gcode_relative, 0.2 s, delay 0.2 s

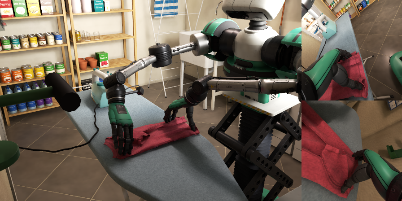R 658 -7 895, 25 2 -97, 1 100 3, 96, tips 16 -14 121, 21 105 124, 4 104 126, -13 105 121, -28 103 103. L 394 -13 895, -1 -2 -100, -18 98 -2, 96, tips 16 9 122, 21 -104 124, 4 -105 125, -13 -106 122, -27 -101 104. Base. Camera 963 750 1388, -45 -80 -38, -87 50 -2

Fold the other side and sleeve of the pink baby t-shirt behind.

T1 G91 G1 X2.3 Y-0.7 Z0.4
T1 M100 (thumb) -1.6 0.0 -0.2
T2 G91 G1 X0.0 Y0.0 Z0.0 A0.0 B0.0 C0.0 S95.6
T2 M100 (thumb) 1.9 1.0 -0.7
